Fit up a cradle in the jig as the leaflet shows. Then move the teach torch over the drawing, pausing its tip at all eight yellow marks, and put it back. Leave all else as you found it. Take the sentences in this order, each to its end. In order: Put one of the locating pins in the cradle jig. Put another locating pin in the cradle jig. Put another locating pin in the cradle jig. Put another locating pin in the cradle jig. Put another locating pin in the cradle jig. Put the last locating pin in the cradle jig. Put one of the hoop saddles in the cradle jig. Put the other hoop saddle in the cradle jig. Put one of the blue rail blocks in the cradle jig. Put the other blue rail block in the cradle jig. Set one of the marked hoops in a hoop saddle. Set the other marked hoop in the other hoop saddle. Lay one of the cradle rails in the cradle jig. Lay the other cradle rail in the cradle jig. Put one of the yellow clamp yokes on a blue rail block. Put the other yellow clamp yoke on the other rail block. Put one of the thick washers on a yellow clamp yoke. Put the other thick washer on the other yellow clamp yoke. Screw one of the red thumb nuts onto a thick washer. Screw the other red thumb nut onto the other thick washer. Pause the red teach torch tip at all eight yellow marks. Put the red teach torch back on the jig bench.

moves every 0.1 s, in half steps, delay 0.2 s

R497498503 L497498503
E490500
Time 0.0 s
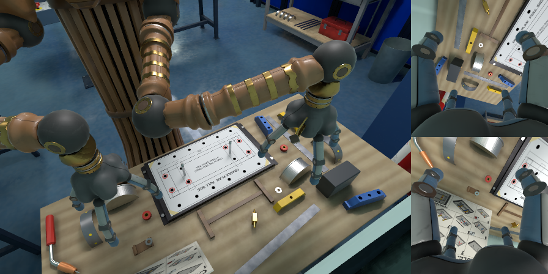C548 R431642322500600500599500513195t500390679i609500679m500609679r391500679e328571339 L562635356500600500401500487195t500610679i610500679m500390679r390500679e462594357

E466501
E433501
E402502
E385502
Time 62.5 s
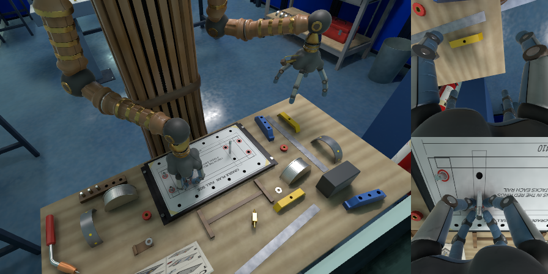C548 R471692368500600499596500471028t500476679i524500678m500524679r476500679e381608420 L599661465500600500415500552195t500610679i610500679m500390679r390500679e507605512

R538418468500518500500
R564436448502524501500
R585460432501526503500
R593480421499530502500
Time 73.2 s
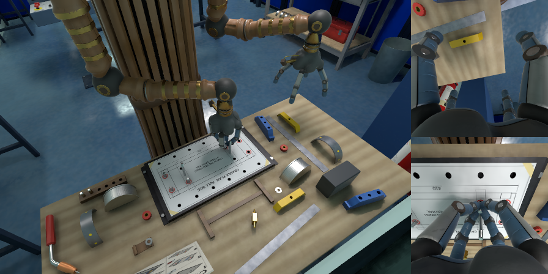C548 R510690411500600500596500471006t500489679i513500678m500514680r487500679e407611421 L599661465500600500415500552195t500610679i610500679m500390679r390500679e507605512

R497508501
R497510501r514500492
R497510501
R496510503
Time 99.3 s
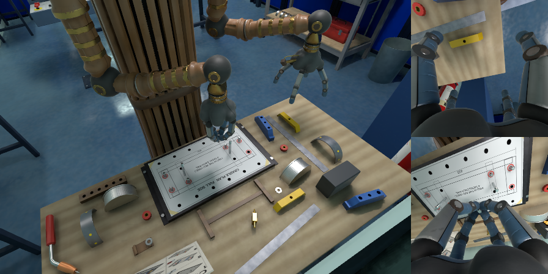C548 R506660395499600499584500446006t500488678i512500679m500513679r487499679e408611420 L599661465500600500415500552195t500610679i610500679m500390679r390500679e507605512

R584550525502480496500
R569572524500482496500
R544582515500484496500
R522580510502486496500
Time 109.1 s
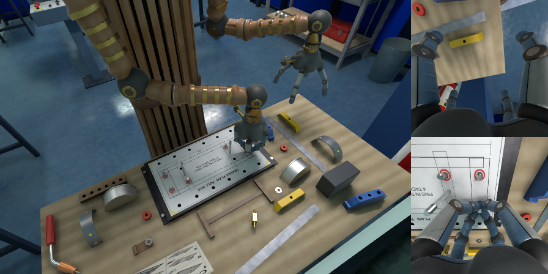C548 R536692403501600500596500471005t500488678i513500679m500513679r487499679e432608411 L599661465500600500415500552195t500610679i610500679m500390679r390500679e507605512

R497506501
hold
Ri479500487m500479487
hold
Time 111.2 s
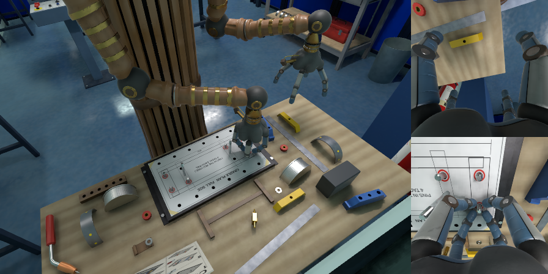C548 R536694403500600500596500471027t500477678i524500679m500524679r476500679e433608411 L599661465500600500415500552195t500610679i610500679m500390679r390500679e507605512

R496476503
R496468503
R497470501
R497484501
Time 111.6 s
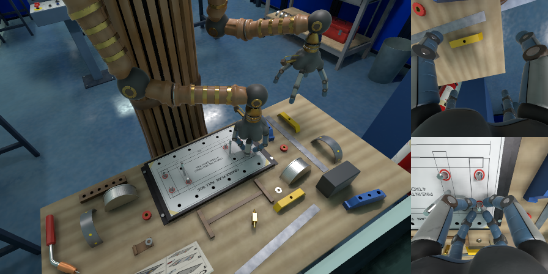C548 R536691403501600500596499471028t500476679i524500679m500524679r476500679e432608411 L599661465500600500415500552195t500610679i610500679m500390679r390500679e507605512

hold
hold
hold
R495468497500504500500t500495500i505500500m500505500r495500500
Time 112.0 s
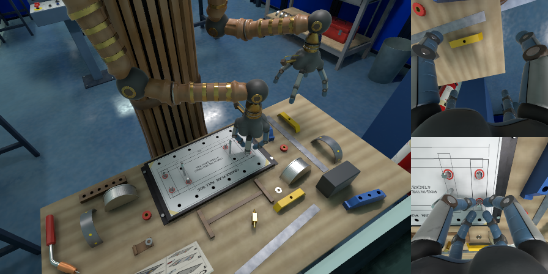C548 R536687403500600500596500471029t500476679i524500679m500524679r476500679e432608411 L599661465500600500415500552195t500610679i610500679m500390679r390500679e507605512

R488436496500512500500t500490500i510500500m500511500r490500500
R477416492500518500500t500485500i515500500m500515500r485500500
R459406487499524502500t500483500i517500500m500517500r483500500
R434410475501528503500t500483500i518500500m500518500r482500500
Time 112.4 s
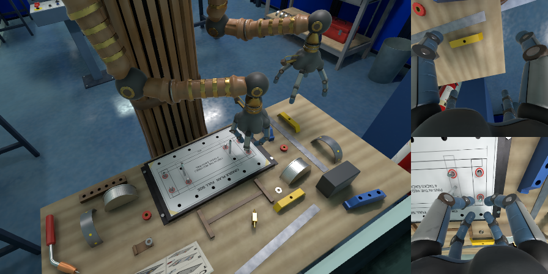C548 R534678403501600500594499465043t500468679i531500678m500531679r469500679e431608412 L599661465500600500415500552195t500610679i610500679m500390679r390500679e507605512

R412426466502532501500t500483500i518500500m500518500r482500500
R392454460500534500500i513500500m500513500r487500500
R381478459499536502500
R379492459500538504500
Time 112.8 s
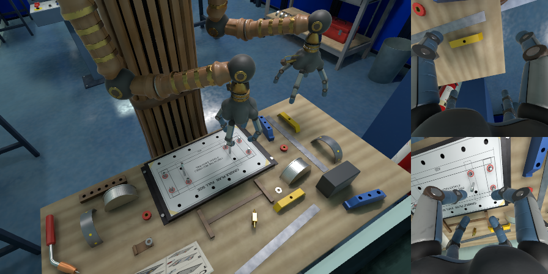C548 R519660396502600500584499446087t500446679i552500679m500552679r448500679e420610415 L599661465500600500415500552195t500610679i610500679m500390679r390500679e507605512

R380498460500540504500
R380500460499542502500
R380500460499542502500
R380500462499542502500
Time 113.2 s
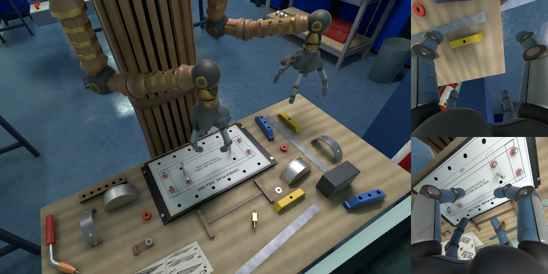C548 R490658386501600500561499421095t500443679i557500679m500557679r443500679e396610427 L599661465500600500415500552195t500610679i610500679m500390679r390500679e507605512

R380500462499542502500
R381498459499542502500e446480546
R381496456499542502500
R380498458501540503500
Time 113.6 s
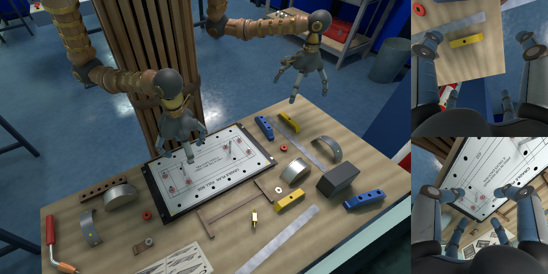C548 R464658377501600500533500406095t500443679i557500679m500557679r443500679e382606438 L599660465500600500415500552195t500610679i610500679m500390679r390500679e507605512

R380502458499540502500
R383502460499538502500
R383502459499536502500
R385504456499534502500
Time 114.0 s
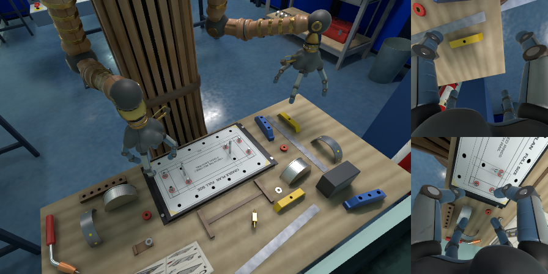C548 R441658368501600500506500400095t500443679i557500679m500557679r443500679e377603447 L599660465500600500415500552195t500610679i610500679m500390679r390500679e507605512

R385510456499532502500
R390520459499528502500e503498511
R403532465499524502500
R431544476498518504500
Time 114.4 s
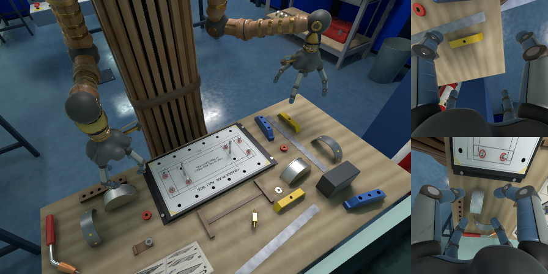C548 R416660359501600500480501402095t500443679i557500679m500557679r443500679e377601454 L599660465500600500415500552195t500610679i610500679m500390679r390500679e507605512

R462548486498514504500
R487530495
R497510501
hold
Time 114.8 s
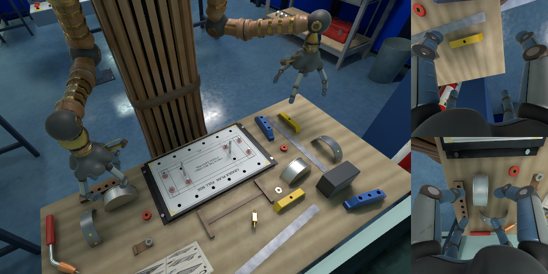C548 R403669354500600501468501405095t500443679i557500679m500557679r443500679e379601454 L599660465500600500415500552195t500610679i610500679m500390679r390500679e507605512

hold
R500498500
hold
hold
R502500501
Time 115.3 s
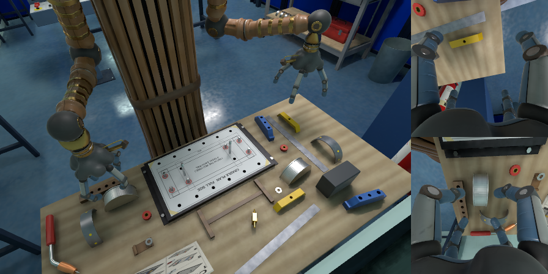C548 R403669354500600500468500405095t500443679i557500679m500557679r443500679e379601455 L599660465500600500415500552195t500610679i610500679m500390679r390500679e507605512

hold
hold
hold
R498518499
R499538497500502500500
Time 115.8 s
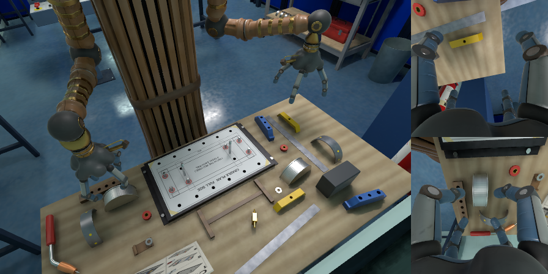C548 R403669354499600500468500405095t500443679i557500679m500557679r443500679e379601455 L599660465500600500415500552195t500610679i610500679m500390679r390500679e507605512

R499554497
R501560498
R500560500
R498556499
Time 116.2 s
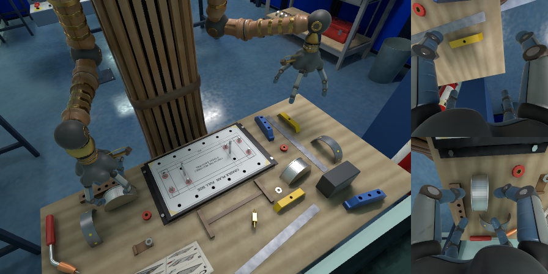C548 R403679353499600500467500406095t500443679i557500679m500557679r443500679e380602454 L599660465500600500415500552195t500610679i610500679m500390679r390500679e507605512

R497548501
R497534501
R498518499
R500504500
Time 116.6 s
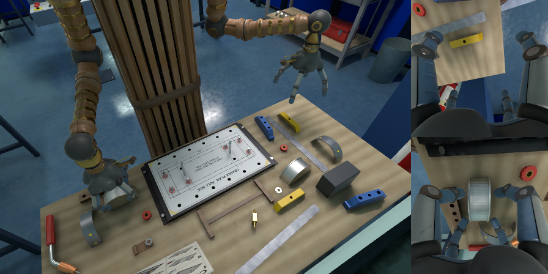C548 R403691353499600500467500406095t500443679i557500679m500557679r443500679e381602452 L599660465500600500415500552195t500610679i610500679m500390679r390500679e507605512

hold
hold
hold
hold
R497500501
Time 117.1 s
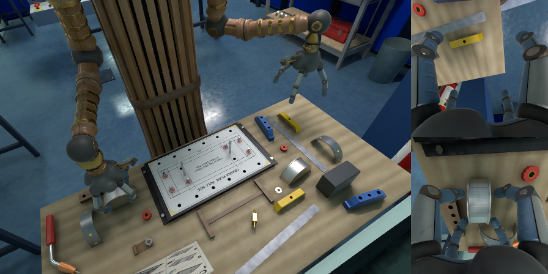C548 R404692353499600500467500406095t500443679i557500679m500557679r443500679e381602452 L599660465500600500415500552195t500610679i610500679m500390679r390500679e507605512

hold
hold
R499500502
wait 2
Rt500504500i496500500m500495500r505500500
hold
Rt500504500i496500500m500495500
Rt500504500i496500500m500495500r504500500
Rt500504500i496500500m500495500r504500500
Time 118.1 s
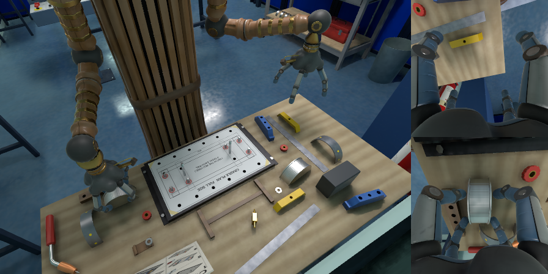C548 R403692353499600500467500406086t500447679i553500678m500552679r447500679e381602453 L599660465500600500415500552195t500610679i610500679m500390679r390500679e507605512

Rt500504500i496500500m500495500r504500500
Rt500504500i496500500m500495500r504500500
Rt500504500i496500500m500495500r504500500
Rt500499500i496500500m500500499r504500500
Rt500501500i499500500m500498499r501500500
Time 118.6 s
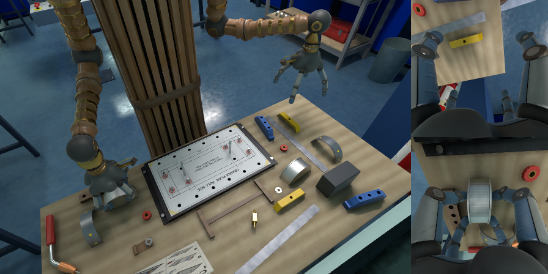C548 R403692353499600500467500406075t500452679i547500679m500547679r453499679e381602453 L599660465500600500415500552195t500610679i610500679m500390679r390500679e507605512

Rt500510497i487500496m499485495r513501496
Rt500520493i475500490m499472489r526501490
Rt500524490i467499485m499465484r534501484
Rt500523490i471496487m496468486r530504486
Ri473492488m492472488r526508488
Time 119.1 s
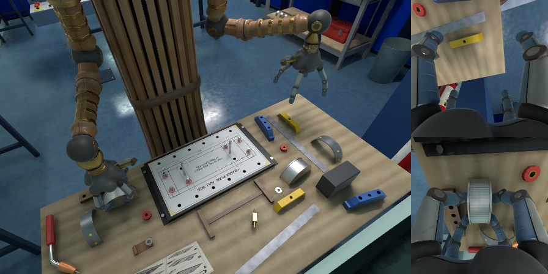C548 R403692353499600500467500406064t500456678i541505677m505540677r460495676e381602453 L599660465500600500415500552195t500610679i610500679m500390679r390500679e507605512

Ri474489488m490474488r525510489
Ri474488488r525511489
Ri474487488m489474488r525512489
R498490499
R500474500501498498500i474485488m488474488r525513489
R510462503501488498500
R527462510500474500500i474483488m487473488r525515488e477492501
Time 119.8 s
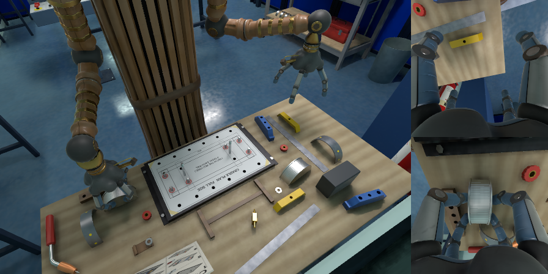C548 R403691353499600500467500406062t500457677i540506676m506539677r461494676e381602453 L599660465500600500415500552195t500610679i610500679m500390679r390500679e507605512

R542462516500462500500
R550468518500454500500i474481487m486473487r526516487
R551476519500450500500
R553480520500446500500i474479487m484473487r526517487
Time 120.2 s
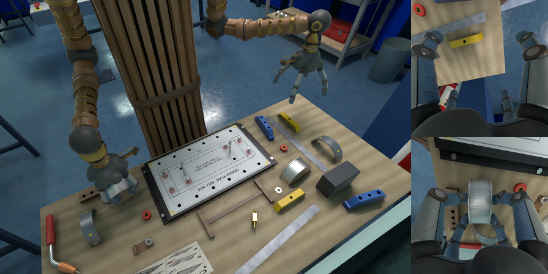C548 R412683356500600500494500400062t500457677i541505676m506539677r461495676e375601452 L599660465500600500415500552195t500610679i610500679m500390679r390500679e507605512

R551478519501446498500
R548480517501448498500i474478487m483474487r526519487
R546480516500448500500
R546478516500446500500
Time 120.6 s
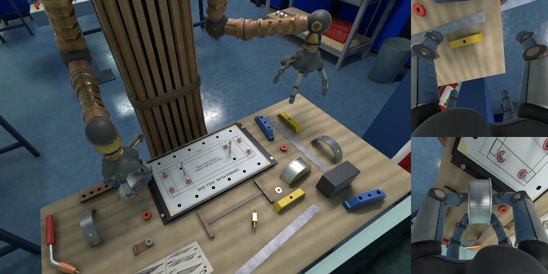C548 R423680360500600500535500406062t500457677i541505676m506539677r461495676e370600448 L599660465500600500415500552195t500610679i610500679m500390679r390500679e507605512

R546478516501446498500t501521491m481473487r526520487
R549478515501448498500e482504465
R553478515501448498500t501521491m480473487r527521486
R555480516500446500500
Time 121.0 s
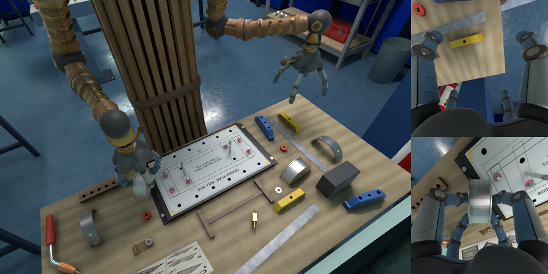C548 R434676363500600500570500429062t500457677i541505677m505539677r461495676e366601442 L599660465500600500415500552195t500610679i610500679m500390679r390500679e507605512

R557482517500450500500t501521491m479473486r526522486
R556484519501456498500
R543496517501466498500
R524518511499478497500t501521491m478473486
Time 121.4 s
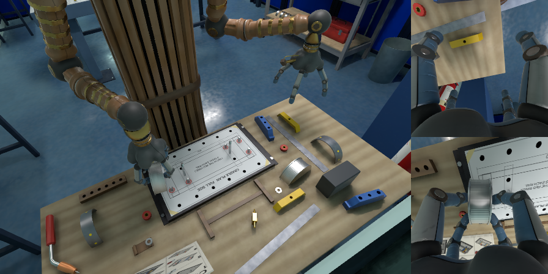C548 R446673367500600500592500461063t500457677i541505677m505539677r461495676e367603434 L599660464500600500415500552195t500610679i610500679m500390679r390500679e507605512

R507524504498488499500
R499510502500496500500
hold
hold
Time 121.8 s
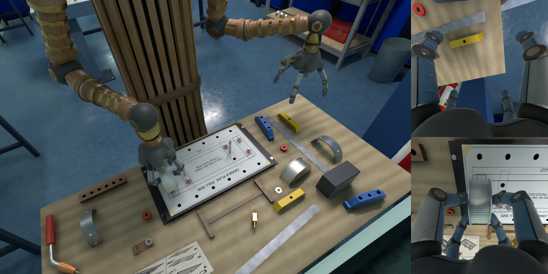C548 R450678368500600500596500472063t500457677i541505677m505539677r461495677e368603431 L599660464500600500415500552195t500610679i610500679m500390679r390500679e507605512

hold
R498496504
R495500504500498500500t501521490m477472485
R494502503t501521490
R496502503t501521490
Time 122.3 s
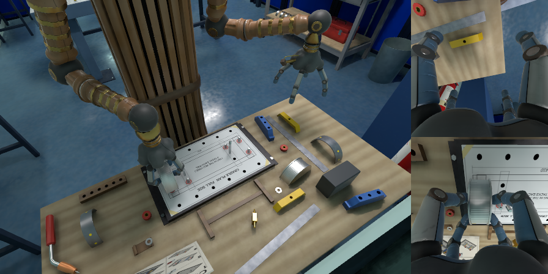C548 R450678368500600500596500472063t500457677i541505677m505539677r461495677e368603432 L599660464500600500415500552195t500610679i610500679m500390679r390500679e507605512

R499504502t501521491
R499504502
R497504501t501521491
R497504501t501521491
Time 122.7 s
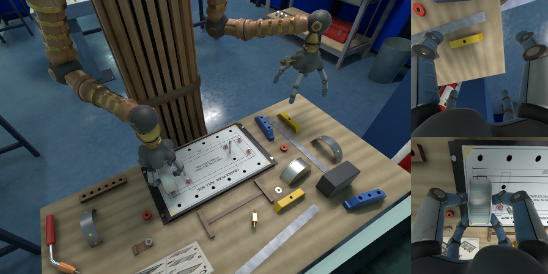C548 R449680368500600500596500472062t500457677i541505677m505539677r460495677e368603432 L599660464500600500415500552195t500610679i610500679m500390679r390500679e507605512

R499504502t501521491
R499504502t501521491
R496506503t501521490
R498504504t501521490
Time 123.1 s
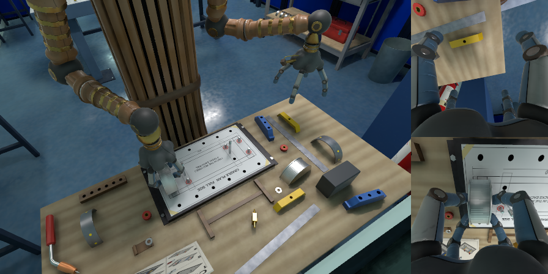C548 R449682368500600500596500472062t500457677i541505677m505539677r460495677e368603432 L599660464500600500415500552195t500610679i610500679m500390679r390500679e507605512

R499504502t501521490
R499504502t501521490
R496504503t501521490
R496502503t501521490
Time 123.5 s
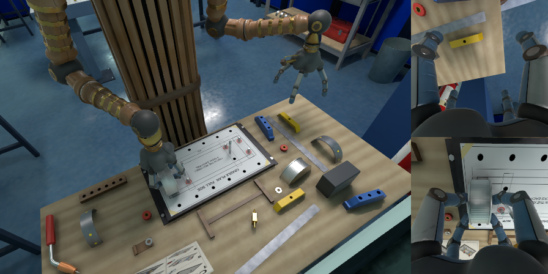C548 R449684368500600500596500472062t500457677i541505677m505539677r460495676e368603432 L599660464500600500415500552195t500610679i610500679m500390679r390500679e507605512

R496504503t501521490
R496504503t502521490i473478486
R496504503t502521491r526522487
R496506503t502521491
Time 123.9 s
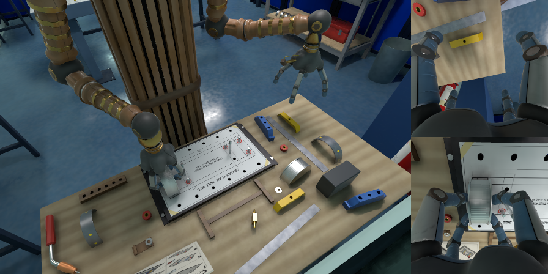C548 R449686368500600500596500472062t500457677i541505677m505539677r460496676e368603432 L599660464500600500415500552195t500610679i610500679m500390679r390500679e507605512

R496504503t502521491
R497494501500500500500t502521491
Rt502521491
Rt502521490
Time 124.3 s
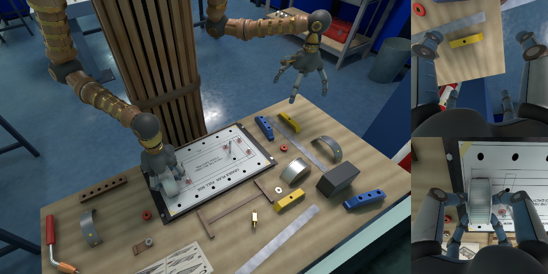C548 R449687368501600499596499472062t500457677i541505676m505539677r460495676e368603432 L599660465500600500415500552195t500610679i610500679m500390679r390500679e507605512

R499496502502500501500t502521490
Rt502521490
Rt502522490
R497500501502500501500t501519492i474483488m483473487r525517488 Lt500499500i499500500m500501500r501500500
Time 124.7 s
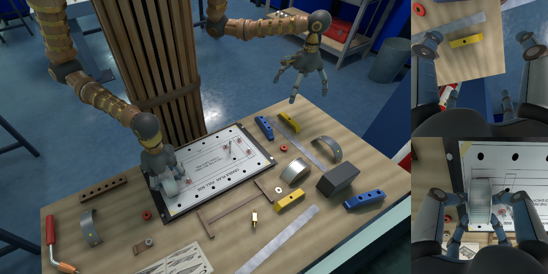C548 R449687368501600499596499473062t500457677i541505676m505539677r460495677e368603432 L599660465500600500415500552195t500610679i610500679m500390679r390500679e507605512

Rt501509497i488494496m494487496r512505496 L494500481500506500500t500493500i493500500m500507500r507500500
Rt500499500i500500501m499500500r500500501 L489502453500512500500t500488500i488500500m500512500r512500500
Ri501500500m499501500r499501500 L483506427500522500500t500489500i489500500m500511500r511500500
Rt500499500i501499500m499502500r498501500 L477510408500532500500t500492500i489500500m500511500r511500500
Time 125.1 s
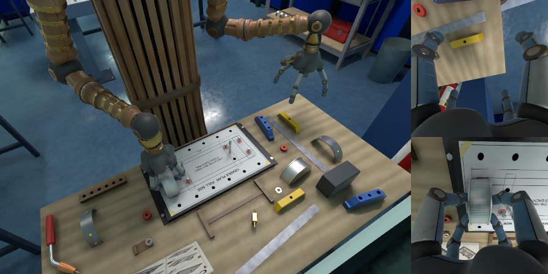C548 R449687368501600499596499473063t500456677i541506677m506539677r460494677e368603432 L598661461500600500417500555190t500605679i604500679m500395679r395500679e508606511

Rt500498500i502498500m499502500r498501500 L477510396500540500500t500495500i489500500m500511500r511500500
Rt500496500i503498500m498503500r496501500 L477510387500546500500t500495500i489500500m500511500r511500500
R499500502t500488501i513495501m496514501r485504501 L476510385500550500500t500494500i489500500m500511500r511500500
Rt500489501i516494501m495518501r485504501 L473508381498554499500t500493500i489500500m500511500r511500500
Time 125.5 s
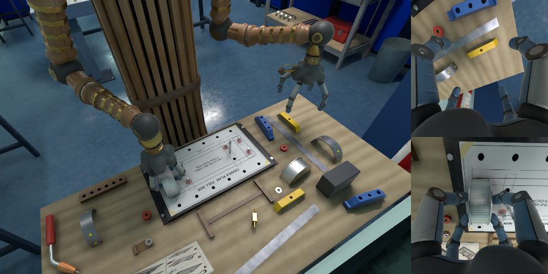C548 R449687368500600500596500473069t500454678i544506677m506543677r458494677e368603432 L594663440500600500434500575163t500593679i589500679m500410679r410500679e514608503

R499478502t500494501i511496501m496512501r490504501 L473508383498554499500t500492500i489500500m500511500r511500500
R499448502i504498500m498504500r496502501 L474506384498552499500t500491500i489500500m500512500r512500500
R478436495500506500500 L473506385498552499500t500491500i488500500m500512500r512500500
R448438483502516501500i499500500 L472506387498550499500t500491500i488500500m500512500r512500500
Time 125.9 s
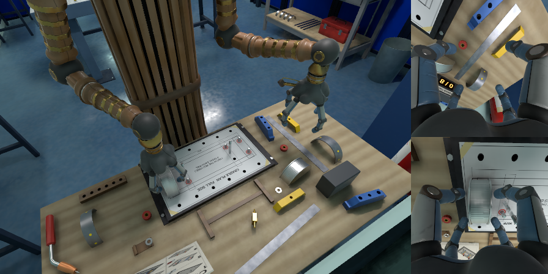C548 R449684368500600500596500473095t500443679i558500678m501558679r444499678e368603432 L588666414500600500470500595140t500584679i576500679m500424679r424500679e519610487

R418456471502526501500 L474506393498544499500t500491500i488500500m500512500r512500500
R396476462500534500500 L476508398498538499500t500491500i495500500m500505500r505500500
R382486457499540502500 L481506413499530497500t500489500i495500500m500505500r505500500
R383488455499544502500e492488532 L487504432499520497500t500488500i496500500m500504500r504500500
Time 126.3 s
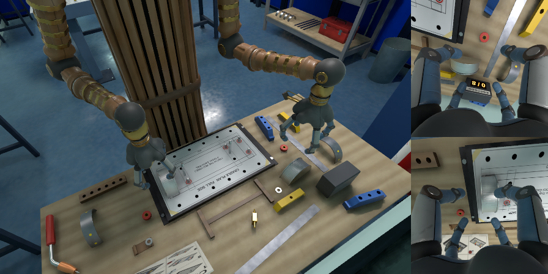C548 R436672363500600501591500459095t500443679i557500678m501558678r443500679e363600439 L583668389499600500506500600114t500572679i562500679m500439679r439500679e519611467

R386488454499548502500e502494526 L492502459498510499500t500499499i496500499m500504499r504500499
R386488454499548502500e514502521 Lt500493498i485500497m500515497r515500497
R385486456499546502500e520506513 L501498503t500496500i499500500m500501500r501500500
R384486458499546502500e525508504 L501498503500500500500t500492500i492500499m500507499r507500499
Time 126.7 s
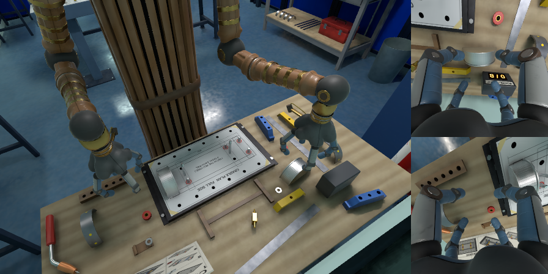C548 R411670352500600501571500430095t500443679i557500678m501558678r443500679e363599445 L580669375500600500520500598100t500563679i557500679m500443679r443500679e519610459

R386486459499542502500e526512494 Lt500499501i506500501m500493501r493500501
R390488459499538502500
R408490464499530502500 Lm500494501r494500501
R428494473499520502500
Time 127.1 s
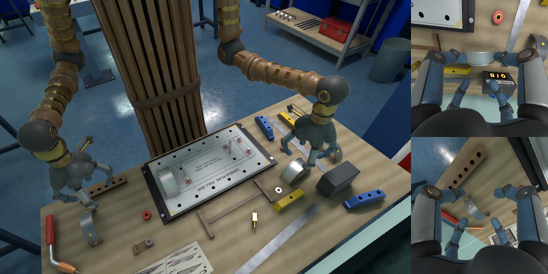C548 R388667344501600501547500412095t500443679i557500678m501558678r443500679e368600445 L580669376500600500520500598087t500556679i551500678m500449678r449500678e519609459

R457496483498510504500
R484496496
hold
hold
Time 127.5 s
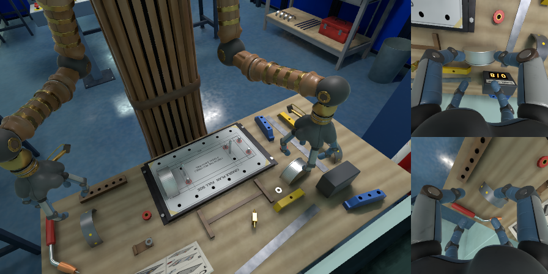C548 R372666337501600500532500405095t500443679i557500678m500558678r443500679e373603441 L580669375500600500520500598094t500557679i556500679m500443679r443500679e519610459

hold
L501500503
hold
R502498501 L504500505
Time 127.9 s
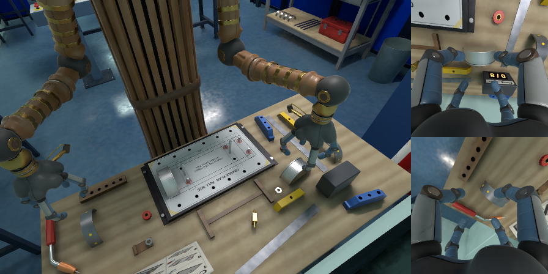C548 R371666337500600500532500405095t500443679i557500678m501558678r443500679e372603441 L580669375500600500520500598094t500557679i556500679m500443679r443500679e519610459

hold
hold
hold
L500520504
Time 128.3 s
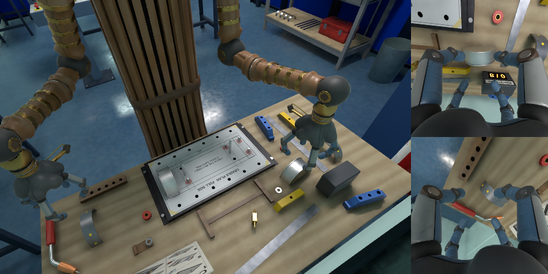C548 R372666337500600500532500405095t500443679i557500678m500558678r443500679e372603441 L581669376500600500520500598094t500557679i556500679m500443679r443500679e519610459

R501498503 L499540506500498500500
L501554507
L501562507
L499564506
